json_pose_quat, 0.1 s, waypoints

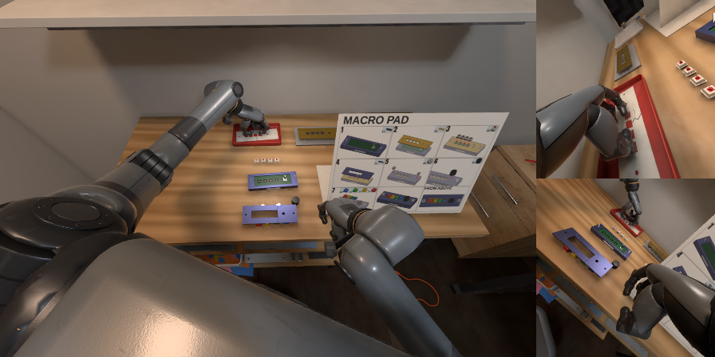R 356 -51 74, -8 -4 -100, 85 52 -9, 9, tips 17 28 108, 26 64 109, 6 44 75, -13 41 66. L 665 302 8, 2 -2 -100, -63 78 -2, 11, tips 17 -27 107, 26 -66 109, 6 -43 75, -13 -40 66. Head 22 56. Camera 116 27 596, 52 21 -83, 37 -93 0
{"right": {"position": [0.356, -0.051, 0.074], "rotation": [0.024, -0.490, -0.871, 0.037], "gripper": 0.009, "thumb": [0.017, 0.028, 0.108], "index": [0.026, 0.064, 0.109], "middle": [0.006, 0.044, 0.075], "ring": [-0.013, 0.041, 0.066]}, "left": {"position": [0.665, 0.302, 0.008], "rotation": [0.006, -0.334, 0.942, -0.011], "gripper": 0.011, "thumb": [0.017, -0.027, 0.107], "index": [0.026, -0.066, 0.109], "middle": [0.006, -0.043, 0.075], "ring": [-0.013, -0.040, 0.066]}, "head": [0.382, 0.978]}

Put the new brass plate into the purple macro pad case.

{"right": {"position": [0.356, -0.050, 0.074], "rotation": [0.022, -0.493, -0.869, 0.035], "gripper": 0.010, "thumb": [0.017, 0.027, 0.108], "index": [0.026, 0.065, 0.109], "ring": [-0.013, 0.040, 0.066]}, "left": {"position": [0.664, 0.302, 0.015], "index": [0.025, -0.066, 0.109], "middle": [0.006, -0.043, 0.074], "ring": [-0.013, -0.040, 0.065]}, "head": [0.376, 0.977]}
